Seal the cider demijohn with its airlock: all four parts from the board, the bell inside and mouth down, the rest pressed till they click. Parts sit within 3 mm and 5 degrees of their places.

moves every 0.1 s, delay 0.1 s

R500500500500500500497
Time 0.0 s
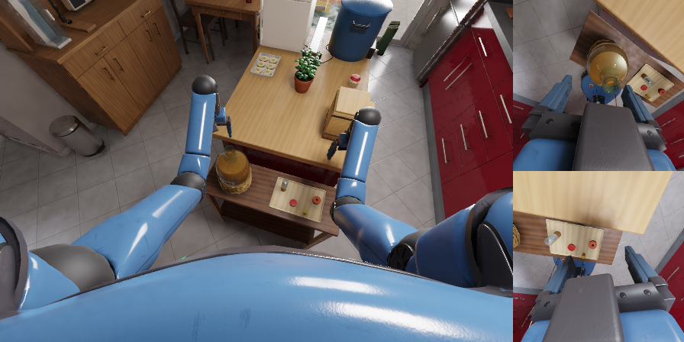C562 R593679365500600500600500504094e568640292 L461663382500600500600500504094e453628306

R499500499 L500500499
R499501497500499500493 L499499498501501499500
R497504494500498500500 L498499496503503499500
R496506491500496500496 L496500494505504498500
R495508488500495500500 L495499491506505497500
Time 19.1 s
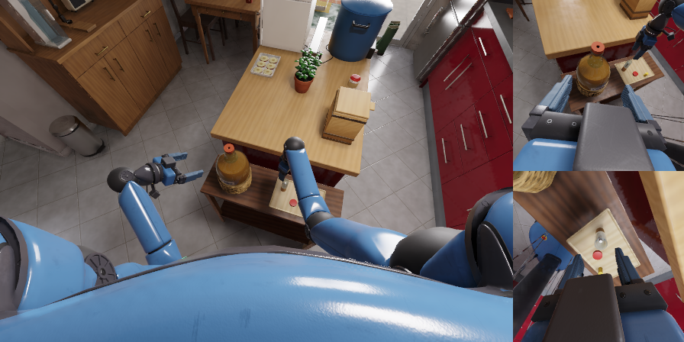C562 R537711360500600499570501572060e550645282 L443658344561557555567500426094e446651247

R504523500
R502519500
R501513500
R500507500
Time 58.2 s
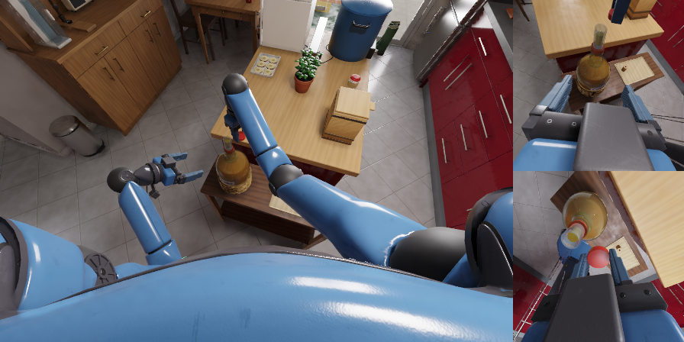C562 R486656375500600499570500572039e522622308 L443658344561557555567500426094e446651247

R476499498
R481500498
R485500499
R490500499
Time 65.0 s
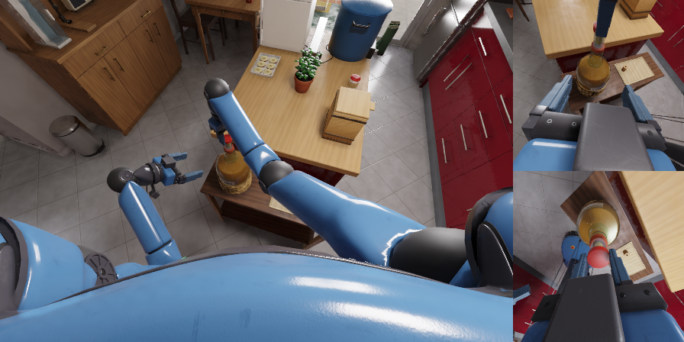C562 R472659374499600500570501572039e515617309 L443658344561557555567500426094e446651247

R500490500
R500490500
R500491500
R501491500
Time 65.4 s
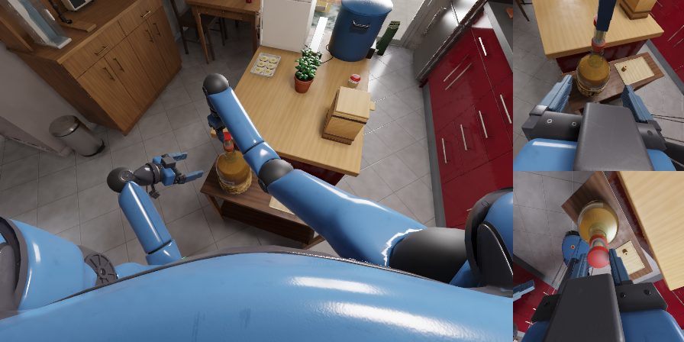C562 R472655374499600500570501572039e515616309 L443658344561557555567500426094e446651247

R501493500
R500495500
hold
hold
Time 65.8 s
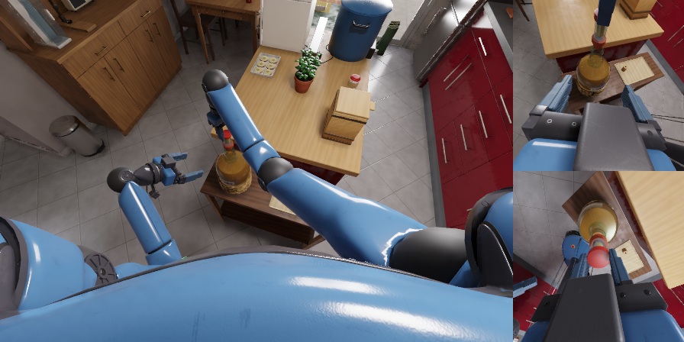C562 R472652374499600500570501572039e515615310 L443658344561557555567500426094e446651247

hold
R500501499
R500502499
R500504499
R500506499
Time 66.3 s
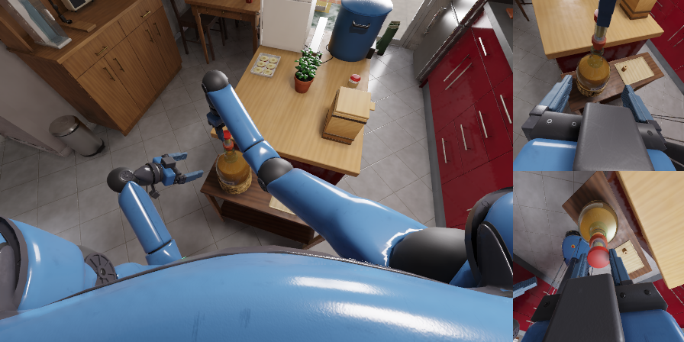C562 R472653374499600500570501572039e515615310 L443658344561557555567500426094e446651247

R500507500
R500507500
R501507500
R501506499
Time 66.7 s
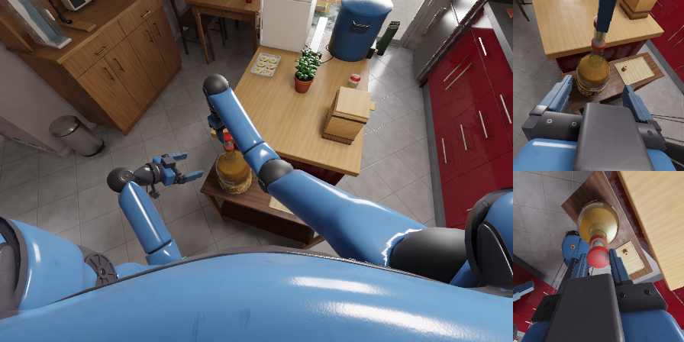C562 R472656374500600500569501572039e515616309 L443658344561557555567500426094e446651247

R500506499
R500506499
R500504499
R500502499
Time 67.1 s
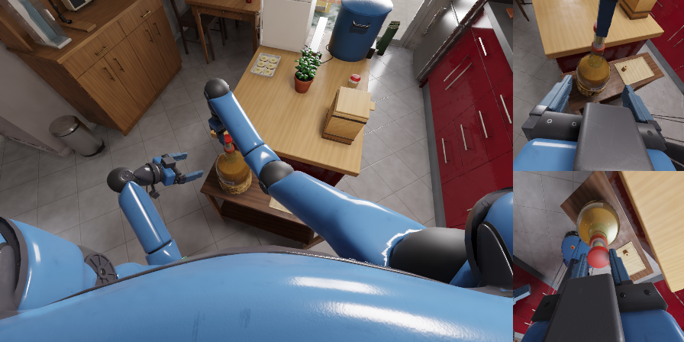C562 R472659373499600500570501572039e515617309 L443658344561557555567500426094e446651247

hold
hold
R500500500
hold
hold
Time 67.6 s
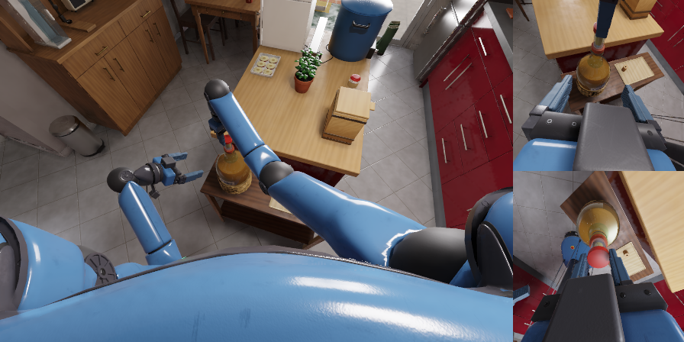C562 R472660373500600500570500572039e515617309 L443658344561557555567500426094e446651247

R500501500
R500502500
R500503500
R500504500
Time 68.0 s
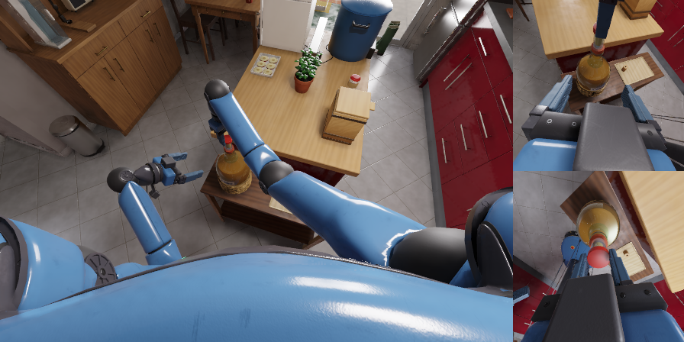C562 R472660374500600500569501572039e515617309 L443658344561557555567500426094e446651247

R500505500
R500506500
R500507500
R500508500
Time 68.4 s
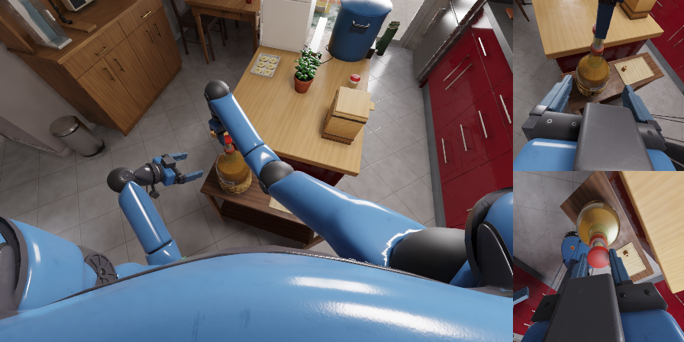C562 R472660374499600500570500572039e515617309 L443658344561557555567500426094e446651248

R500509500
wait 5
R500510500
R500511500
R501512500
R501513500
R501514500
hold
hold
hold
hold
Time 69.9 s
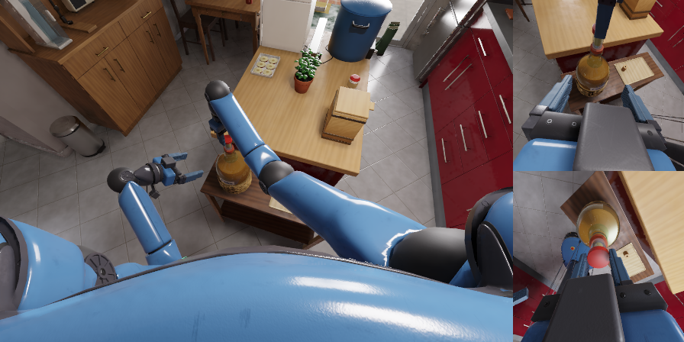C562 R472660375499600501570500572039e515617310 L443658345561557555567500426094e446651248

hold
R501512500
R501510500
R501507500
R500505499
R500503499
R501501499
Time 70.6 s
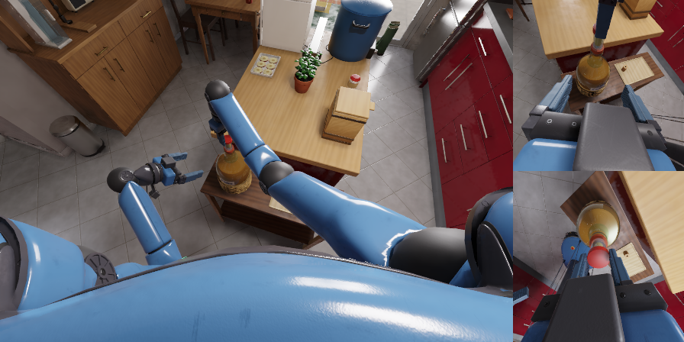C562 R472660374499600500570500572039e515618309 L443658344561557555567500426094e446651248

R501500500
R500499500
hold
R500498500
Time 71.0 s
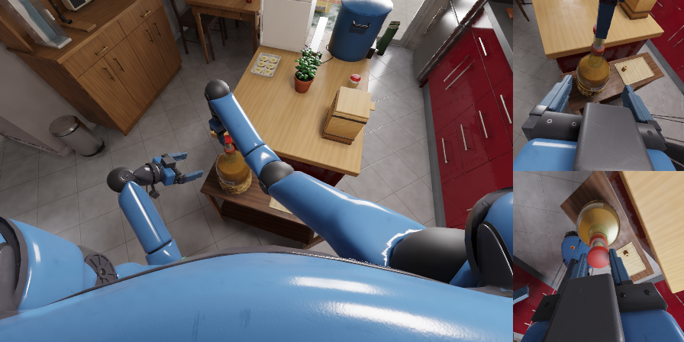C562 R472660374499600500569501572039e516617309 L443658344561557555567500426094e446651247

hold
hold
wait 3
R500500499
R500501499500500500521
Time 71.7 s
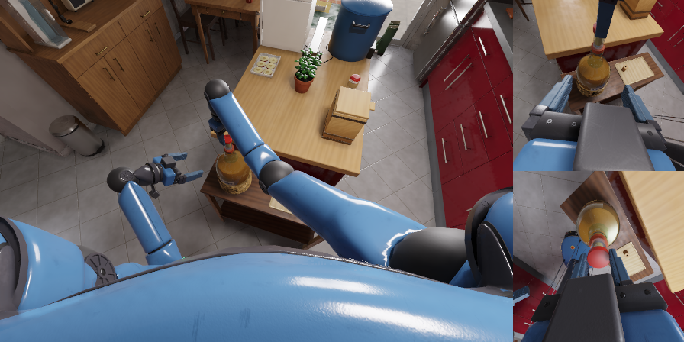C562 R472660374499600500570501572039e515617309 L443658344561557555567500426094e446651247

hold
hold
hold
hold
hold
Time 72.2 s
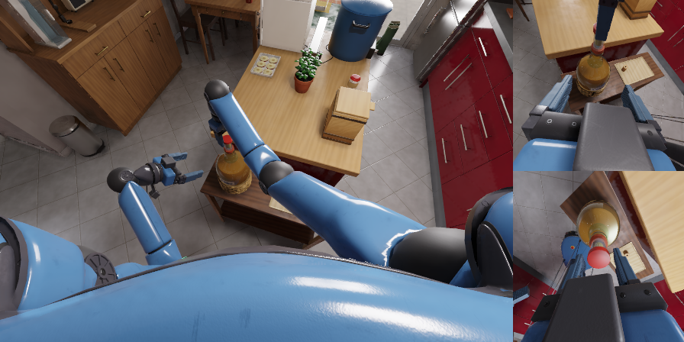C562 R472660374500600500570501572060e515617309 L443658344561557555567500426094e446651247

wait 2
R501502500
R501505500
R501510500
R500513500
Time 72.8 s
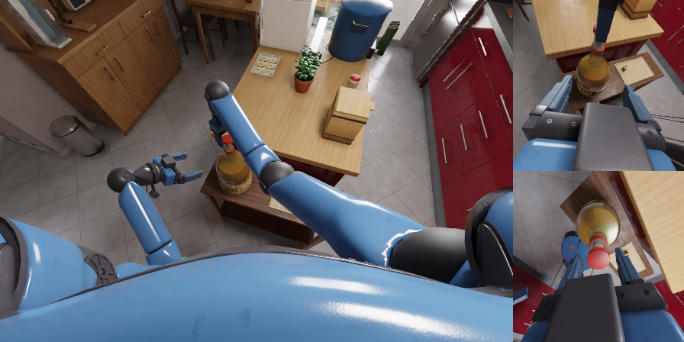C562 R472661374500600500569501572060e516618309 L443658344561557555567500426094e446651247

R500514501
R500515501
R500515500
R500514500
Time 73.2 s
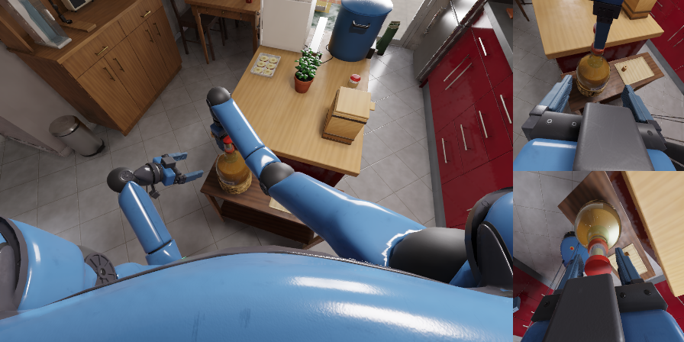C562 R472668374500600499569501572060e516618308 L443658344561557555567500426094e446651247

R500514500
R500513499
R500509499
R499506499
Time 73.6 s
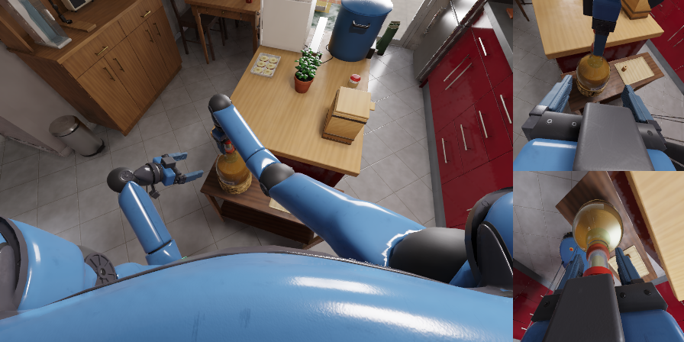C562 R472674374500600499570501572060e516619308 L443658344561557555567500426094e446651247

hold
hold
hold
R500500500500500500460
R500500500500500500460
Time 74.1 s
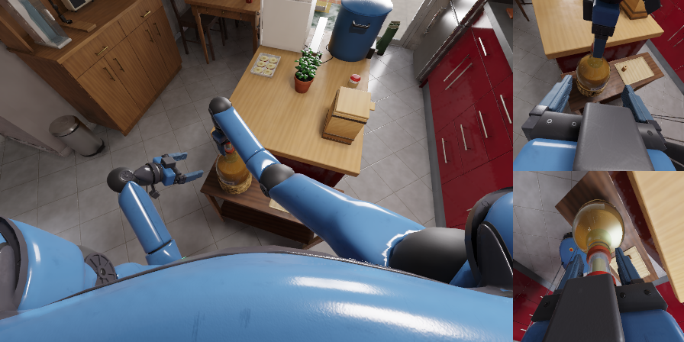C562 R472676374500600500570501572060e516619308 L443658344561557555567500426094e446651247

R500499500500500500460
hold
R500499500500500500460
R500500500500500500490
R500500500500500500490
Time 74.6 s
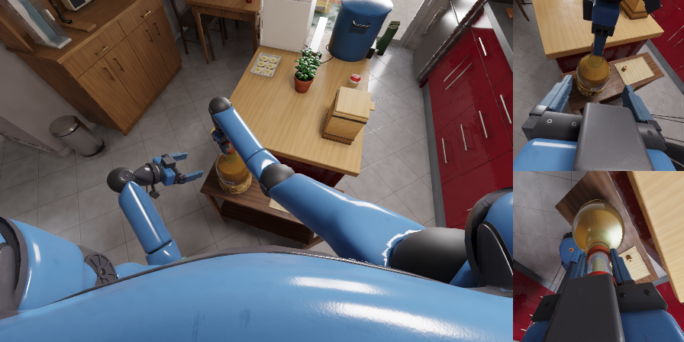C562 R472676374500600500570501572043e516619308 L443658344561557555567500426094e446651247

R500500499500500500490
hold
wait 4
R500497500
R500495500
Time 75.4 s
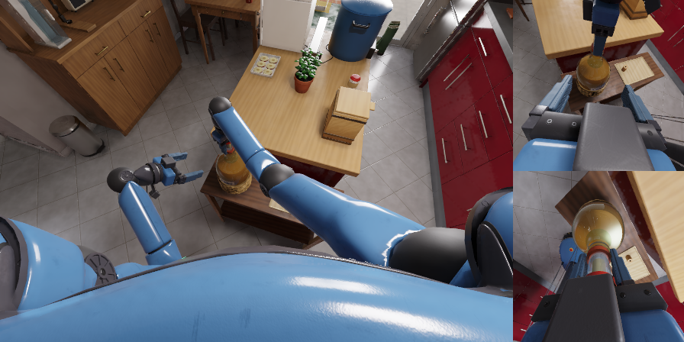C562 R472676374500600500570500572043e516619307 L443658344561557555567500426094e446651247

R500491500
R501487500
R501486500
R500486500
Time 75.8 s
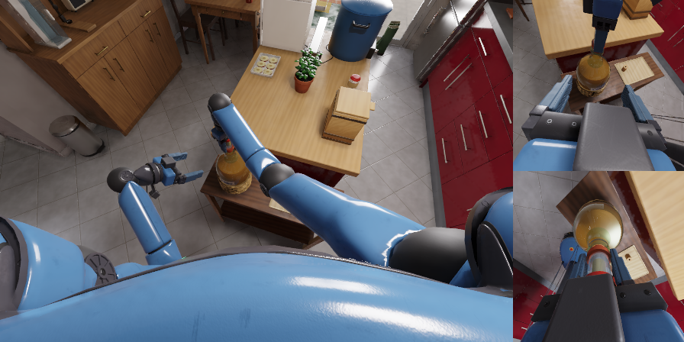C562 R472671374500600500569501572043e516619308 L443658344561557555567500426094e446651247

R500487500
R499487500
R499487499
R500487499
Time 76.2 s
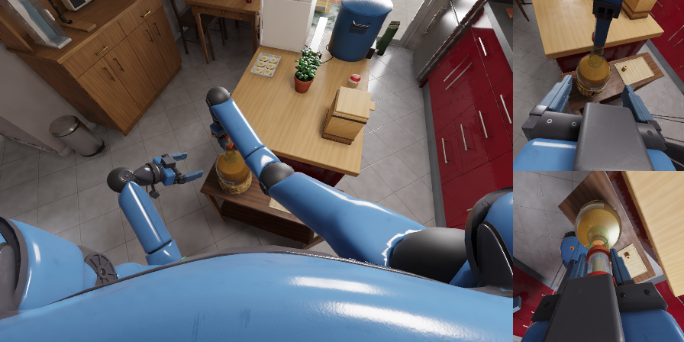C562 R472666374500600500570501572043e516618308 L443658344561557555567500426094e446651247

R500491499
R501494499
R501496500
hold
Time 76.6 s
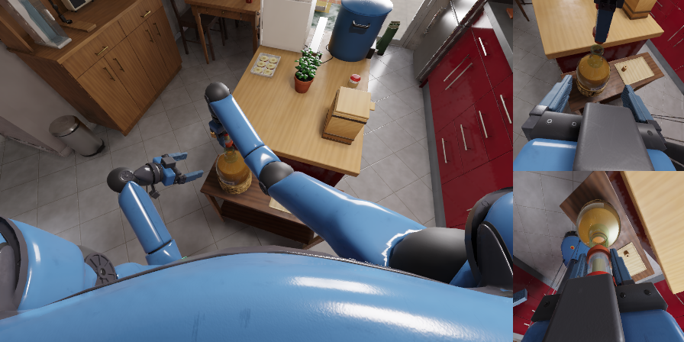C562 R472662374500600500570501572043e515618308 L443658344561557555567500426094e446651247

hold
hold
R500501500
R500503500
R500506500
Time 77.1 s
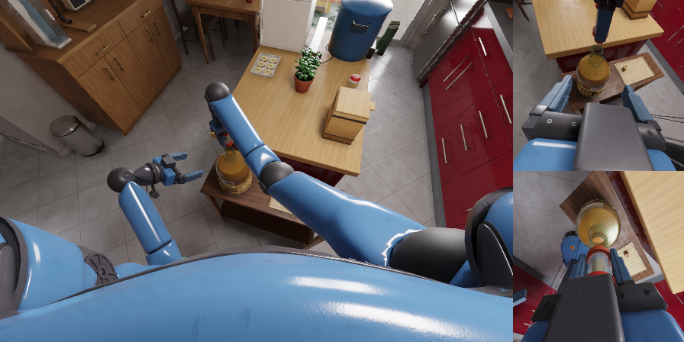C562 R472662374500600499570501572043e515617309 L443658344561557555567500426094e446651247

R500509500
R500511499
R500512499
R500511500
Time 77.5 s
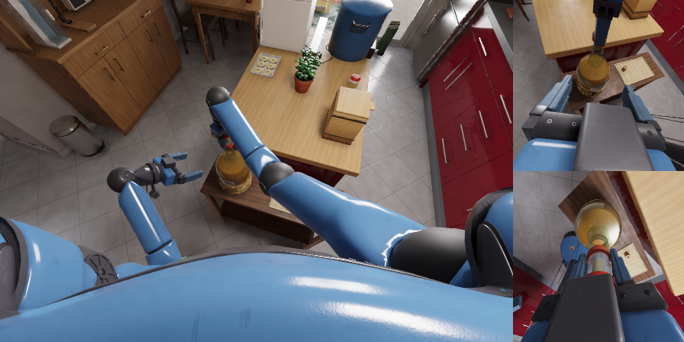C562 R472667374500600499570501572043e516618308 L443658344561557555567500426094e446651247

R500510500
R500509500
R500508499
R500507500
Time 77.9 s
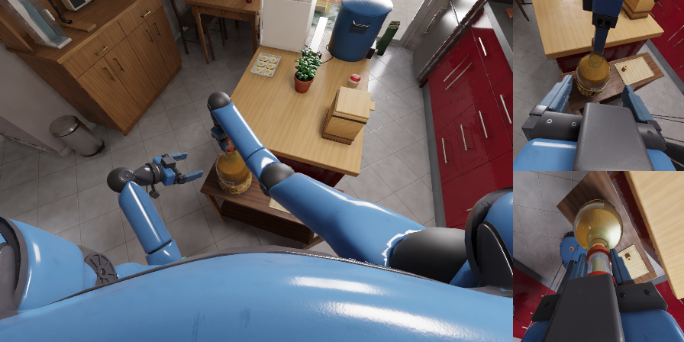C562 R472672374500600499570501572043e516618308 L443658344561557555567500426094e446651247

R500506501
R500505501
R500505500
R500504500
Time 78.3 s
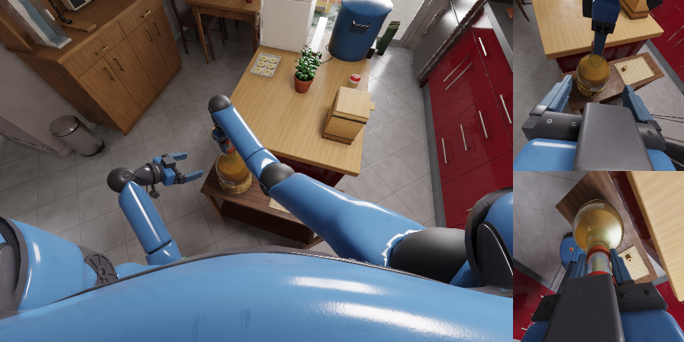C562 R472675374500600499570501572043e516618308 L443658344561557555567500426094e446651247

R500503500
R501503500
R501503500
R501503500
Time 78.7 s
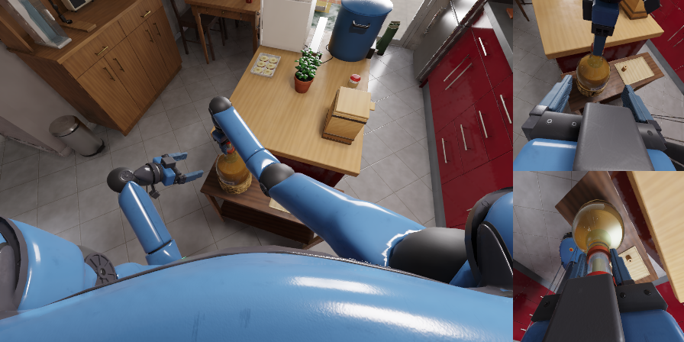C562 R472676374500600499569501572043e516619308 L443658344561557555567500426094e446651247

R500505500
R501506500
R501506500
R501507500
R501508500
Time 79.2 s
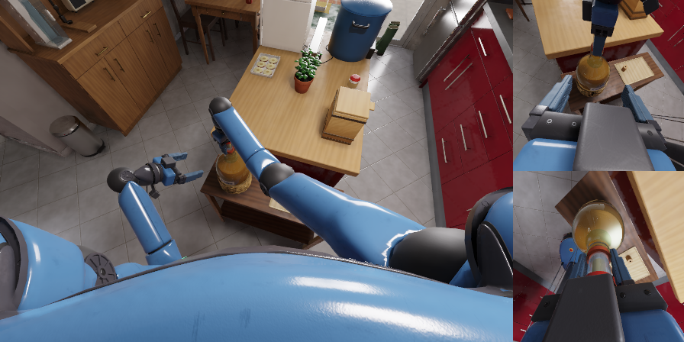C562 R472676374499600500569501572043e516619309 L443658344561557555567500426094e446651248

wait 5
R500507500
R500505500
R500503500
R500501500
R500499500
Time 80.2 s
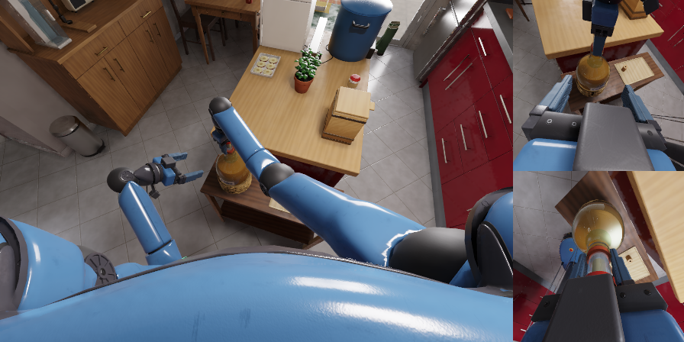C562 R472676374499600500569501572043e516619308 L443658344561557555567500426094e446651247

hold
R500498500
R500497500
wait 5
R500498500
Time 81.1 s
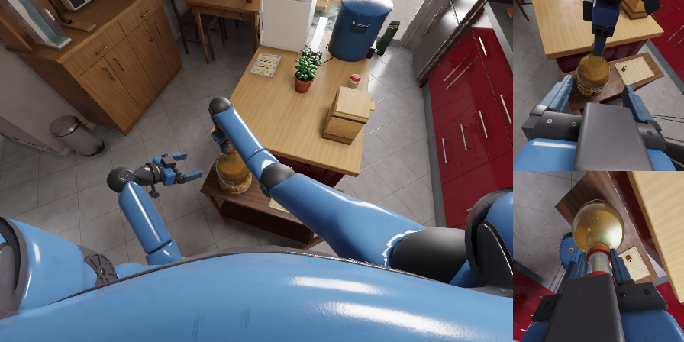C562 R472676374500600500570501572043e516619307 L443658344561557555567500426094e446651247

R500500500500500500537
hold
hold
hold
hold
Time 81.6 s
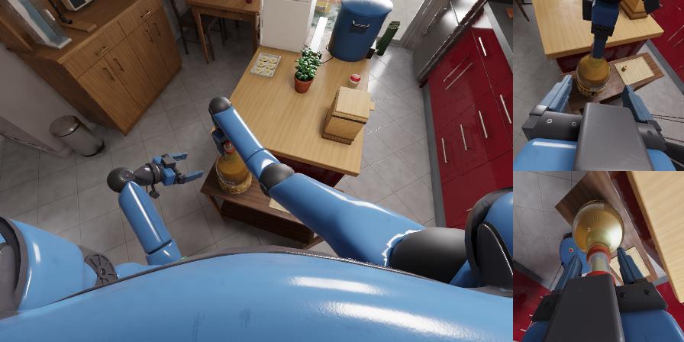C562 R472676374500600500570501572074e516619308 L443658344561557555567500426094e446651247

hold
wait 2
R500497500
R500493500
R500487500
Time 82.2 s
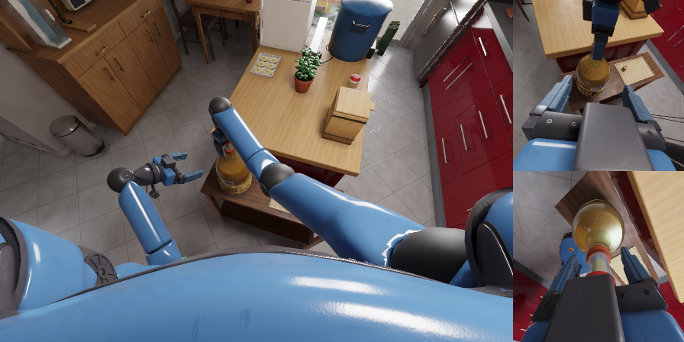C562 R472676374500600499570501572080e516619308 L443658344561557555567500426094e446651247

R500482499
R500477500
R500473500
R500472500
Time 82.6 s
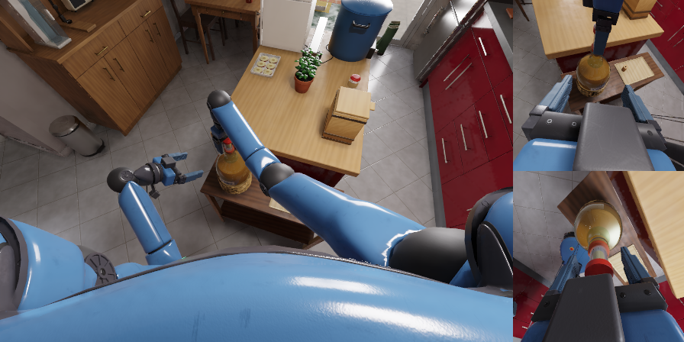C562 R472669374500600500570501572080e516618308 L443658344561557555567500426094e446651247

R500474500
R500478500
R501482500
R503489500
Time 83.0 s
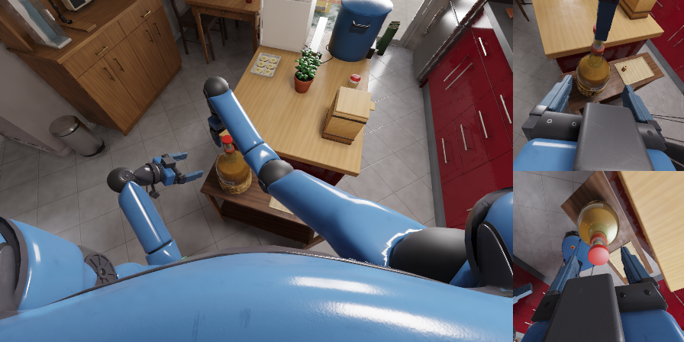C562 R472657374499600500570501572080e515616309 L443658344561557555567500426094e446651247

R506496501
R515499502
R524500503
R528502504
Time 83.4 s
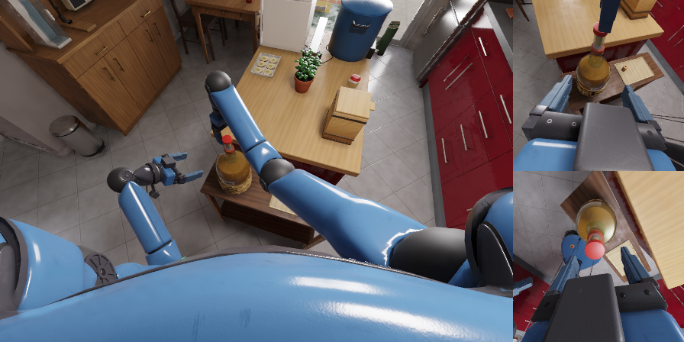C562 R475654375500600500570501572080e517617310 L443658344561557555567500426094e446651247

R530503504
R528502504
R526504503
R524505504
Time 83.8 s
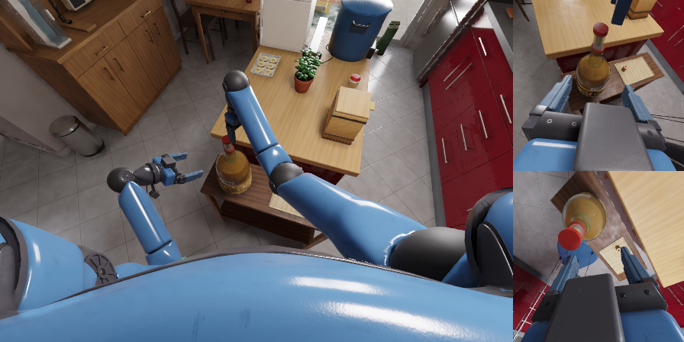C562 R488655376499600500569501572080e523621309 L443658344561557555567500426094e446651247

R524507504
R525507503501500500500
R525507502
R525508501
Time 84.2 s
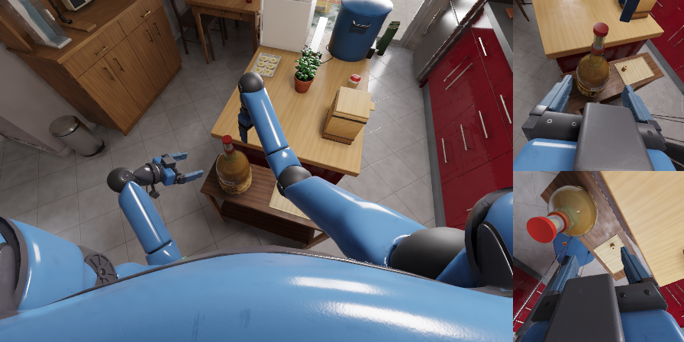C562 R499657378499600500569500572080e529625308 L443658344561557555567500426094e446651247

R525508501
R522508500
R519509500
R515508500
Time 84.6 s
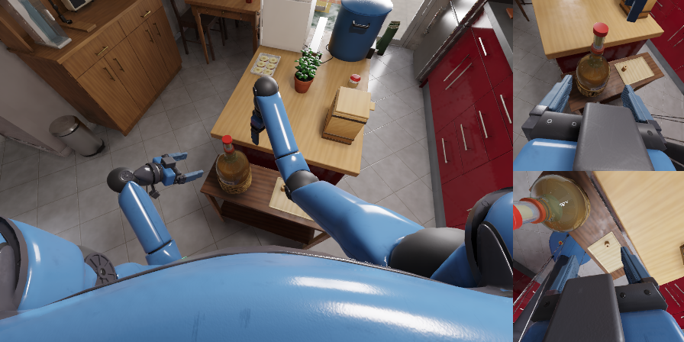C562 R509661378499600500569500572080e535628307 L443658344561557555567500426094e446651247

R512505501
R508504501
R505503500
hold
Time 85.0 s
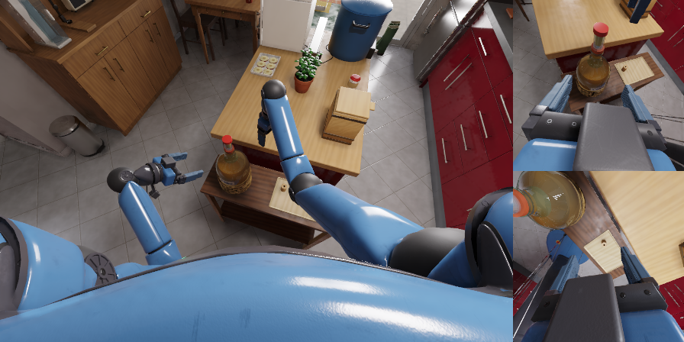C562 R515664379499600500569500572080e537630306 L443658344561557555567500426094e446651247

hold
R500500500
hold
hold
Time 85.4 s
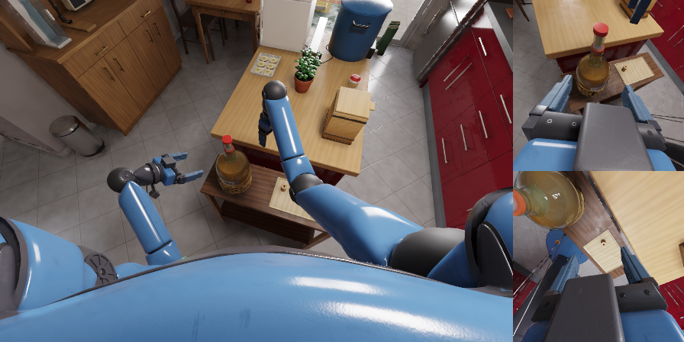C562 R516664379499600500569500572080e538630306 L443658344561557555567500426094e446651247

hold
hold
hold
hold
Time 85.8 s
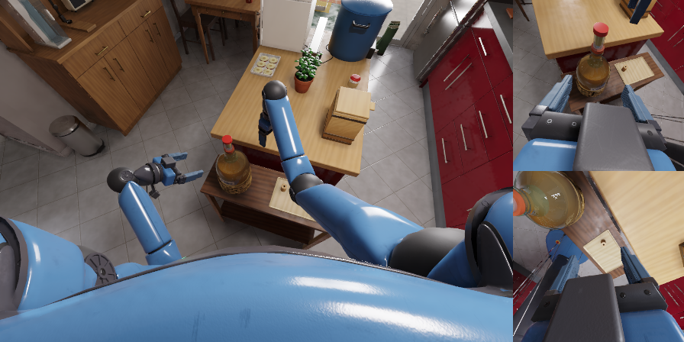C562 R516664379499600500569500572080e538630306 L443658344561557555567500426094e446651247

done
